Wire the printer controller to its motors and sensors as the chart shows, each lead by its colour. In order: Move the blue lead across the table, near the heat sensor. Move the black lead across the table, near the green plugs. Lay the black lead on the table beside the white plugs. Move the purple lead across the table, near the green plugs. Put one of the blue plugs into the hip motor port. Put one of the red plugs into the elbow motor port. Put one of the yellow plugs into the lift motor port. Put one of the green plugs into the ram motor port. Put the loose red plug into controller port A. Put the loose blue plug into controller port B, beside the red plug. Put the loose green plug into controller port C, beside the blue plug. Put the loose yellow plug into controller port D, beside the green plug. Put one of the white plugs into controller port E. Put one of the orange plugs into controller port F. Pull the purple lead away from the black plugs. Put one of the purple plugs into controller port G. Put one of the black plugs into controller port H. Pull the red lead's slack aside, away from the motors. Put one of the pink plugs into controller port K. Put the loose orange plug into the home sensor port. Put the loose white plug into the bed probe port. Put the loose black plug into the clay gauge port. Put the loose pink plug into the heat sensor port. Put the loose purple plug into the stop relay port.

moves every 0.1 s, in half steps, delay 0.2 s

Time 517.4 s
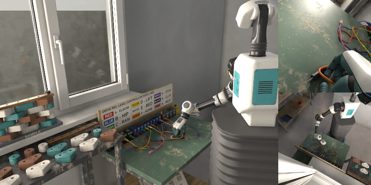C518 R562697598503600496420500440001t518535606i518559608m506543574r490540566l479539560e646618598

R483466517
R483474519
R490484512
hold
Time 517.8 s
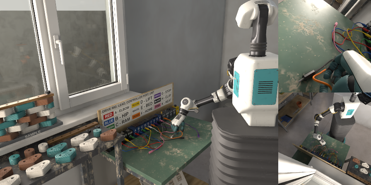C518 R559692601503600496420500440001t518535606i518559608m506543574r490540566l479539560e645616601

hold
hold
hold
Rt500490500i499509500
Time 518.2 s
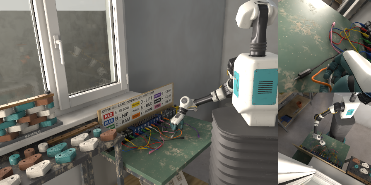C518 R559691602503600496420500440001t518535606i518559608m506543574r490540566l479539560e644615601

Rt498481501i497519500
Rt497483501i498517500
Rt498490501
Rt500497500
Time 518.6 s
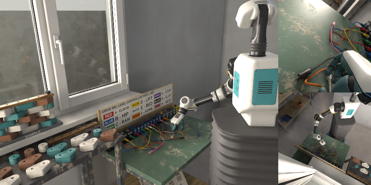C518 R559691602503600496420500440025t516519607i516575608m506543574r490540566l479539560e644615601

hold
R500498500
R502498500
R504496502
R504496502
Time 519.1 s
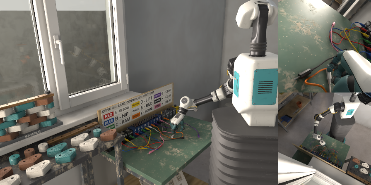C518 R559691602503600496420500440029t516517607i516578608m506543574r490540566l479539560e644615601

R504496502
R502496500
R502492500
R500488498
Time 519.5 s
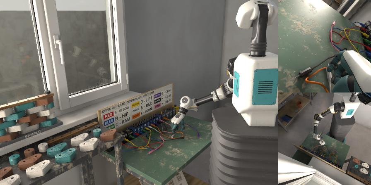C518 R560691603503600496420500440029t516517607i516578608m506543574r490540566l479539560e645614602

R500484498
R500480498
R500482498
R500488498
